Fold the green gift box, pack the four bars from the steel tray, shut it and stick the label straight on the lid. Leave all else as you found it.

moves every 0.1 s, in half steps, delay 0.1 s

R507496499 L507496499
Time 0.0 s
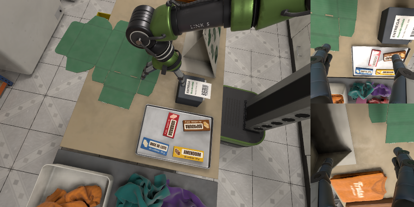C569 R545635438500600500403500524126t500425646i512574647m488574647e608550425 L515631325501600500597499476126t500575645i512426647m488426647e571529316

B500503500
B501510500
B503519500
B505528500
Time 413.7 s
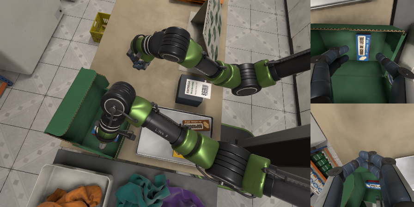C569 R489637344473595514584531454000t500499643i512502644m488501645e594632326 L468650279485598510461503408058t500538646i512463646m488463646e558614251

hold
L502498499
L503496500501498502500
L502488506511490506500
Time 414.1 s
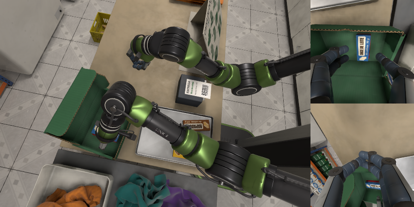C569 R489637344473595514584531454000t500499643i512502644m488501645e594632326 L468650279485598509461503408058t500538646i512463646m488463646e558615251

L503482513520480514500
L503480516528474518500
L503482516531472518500
L502486514530470516500
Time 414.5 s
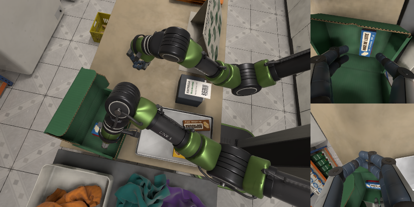C569 R489637344473595514584531454000t500499643i512502644m488501645e594632326 L468647281476595519472512405058t500538646i512463646m488463646e560617250

L503488513530470516500
L504490510532468515500
L504490510532470512500
L505492506532468512500
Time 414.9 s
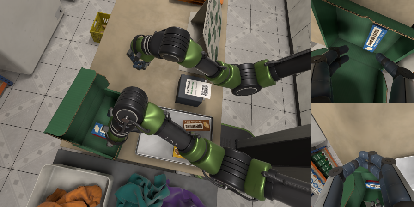C569 R489637344473595514584531454000t500499643i512502644m488501645e594632326 L468645284461587531488529405058t500538646i512463646m488463646e563622247

L505490503532468512500
L507490499530468511500
L507488499530468511500
L510492496531468508500
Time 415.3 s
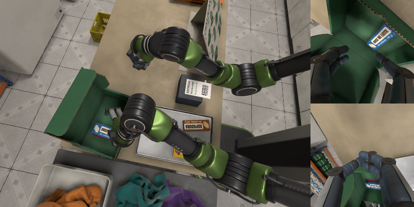C569 R489637344473595514584531454000t500499643i512502644m488501645e594632326 L468643285448577538504546411058t500538646i512463646m488463646e567626245

L513492497531468508500
L512492495531468505500
L513492494531468505500
L513492491530466504500
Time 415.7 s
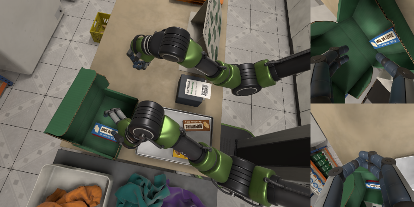C569 R489637344473595514584531454000t500499643i512502644m488501645e594632326 L470642284437567540519563424058t500538646i512463646m488463646e572630242

L515494490530466504500
L516496488530466501500
L519498486530466501500
L522498483530466498500
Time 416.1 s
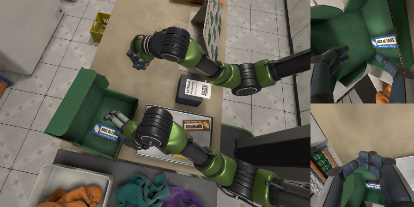C569 R489637344473595514584531454000t500499643i512502644m488501645e594632326 L472641282428559537532575443058t500538646i512463646m488463646e576634239

L524500482530466498500
L524502482530464498500
L527506482530464495500
L528506481529464494500
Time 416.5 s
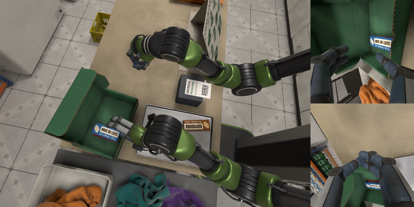C569 R489637344473595514584531454000t500499643i512502644m488501645e594632326 L476641279421553530543584466058t500538646i512463646m488463646e581637237

L533508480528466492500
L534508478528466492500
L536510477529466491500
L536512477528464489500
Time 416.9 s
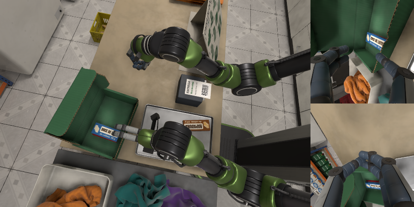C569 R489637344473595514584531454000t500499643i512502644m488501645e594632326 L481643275418552522552585492058t500538646i512463646m488463646e586640234

L537512479526464488500
L541514480525464486500
L542516482525466486500
L545518482525466486500
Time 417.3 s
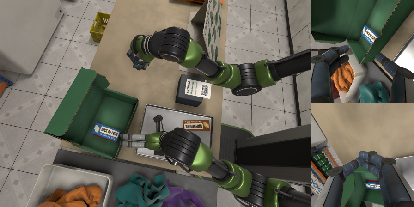C569 R489637344473595514584531454000t500499643i512502644m488501645e594632326 L488646271418556512557580519058t500538646i512463646m488463646e591643231

L547518481525466483500
L550520481524466482500
L550520481524466482500
L552520481523466480500
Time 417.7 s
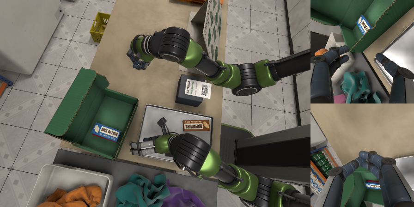C569 R489637344473595514584531455000t500499643i512502644m488501645e594632326 L496650268422563504558569543058t500538646i512463646m488463646e597645228

L555520481523466480500
L557520483523468478500
L558520484522468476500
L560518487522468476500
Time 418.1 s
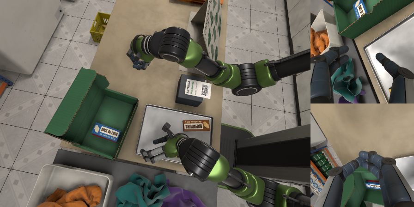C569 R489637344473595514584531455000t500499643i512502644m488501645e594632326 L506654264431572498555554564058t500538646i512463646m488463646e603647226

L566520491520468475500
L567520492520468475500
L569520494519468473500
L569518494518468472500
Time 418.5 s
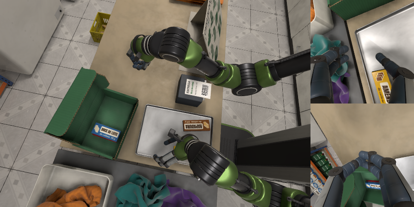C569 R489637344473595514584531455000t500499643i512502644m488501645e594632326 L518658263444583495547537580058t500538646i512463646m488463646e609648223

L569514494518470472500
L573510495516470470500
L570506498516472473500
L550504499511480480500
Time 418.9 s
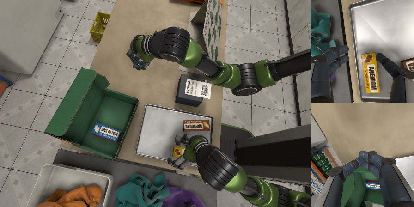C569 R489637344473595514584531455000t500499643i512502644m488501645e594632326 L531660262461592496536520591058t500538646i512463646m488463646e615649220

L526502499
hold
hold
hold
hold
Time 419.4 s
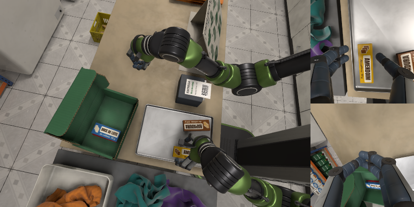C569 R489637344473595514584531455000t500499643i512502644m488501645e594632326 L536661262467594497531514594058t500538646i512463646m488463646e618649219

hold
hold
L501500502
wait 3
L527500498506490489500
L556500497510480478500
L577498497514474470500
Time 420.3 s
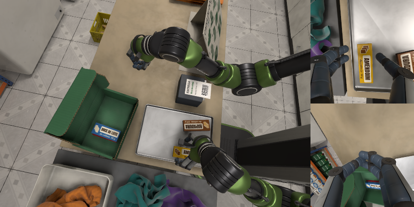C569 R489637344473595514584531455000t500499643i512502644m488501645e594632326 L537661262469595497530512595058t500538646i512463646m488463646e618649219

L579496500512474468500
L557498501509482477500
L531502502
L510510502
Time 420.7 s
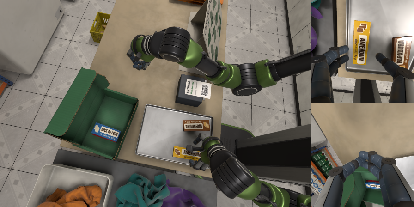C569 R489637344473595514584531455000t500499643i512502644m488501645e594632326 L550661262486599501516501599058t500538646i512463646m488463646e624650217

L503520500502500499500
L502518499
hold
hold
